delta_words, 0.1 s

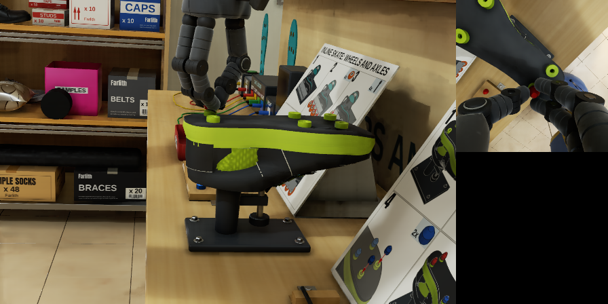R -13 145 855, -1 100 0, -69 -1 -72, 2, tips 0 -14 177, 15 13 178, -15 8 176. Base. Camera 359, 2 26 97, 100 -7 0

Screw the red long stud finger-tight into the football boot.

R down 1 near 2 cw 25 close 2t500509497i500494498m500499500 B500500500
